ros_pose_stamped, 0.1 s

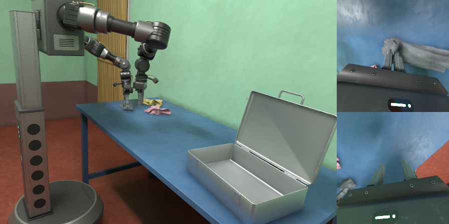R 413 -278 162, 0 0 -100, -65 -76 0, 46. L 521 96 48, -16 -47 -87, 31 81 -50, 7. Base. Camera -301 -1501 541, 57 77 -29, 81 -58 8
right_pose: {position: {x: 0.4130, y: -0.2778, z: 0.1625}, orientation: {x: 0.938, y: -0.348, z: 0.002, w: 0.001}}
right_gripper: {position: 0.0459}
left_pose: {position: {x: 0.5213, y: 0.0960, z: 0.0483}, orientation: {x: -0.171, y: -0.951, z: 0.254, w: 0.036}}
left_gripper: {position: 0.0072}
base: {forward: 0.0000, left: 0.0000, turn_left: 0.000}

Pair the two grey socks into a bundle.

right_pose: {position: {x: 0.4131, y: -0.2781, z: 0.1623}, orientation: {x: 0.938, y: -0.348, z: 0.002, w: 0.001}}
left_pose: {position: {x: 0.5212, y: 0.0988, z: 0.0441}, orientation: {x: -0.159, y: -0.950, z: 0.268, w: 0.038}}
left_gripper: {position: 0.0074}
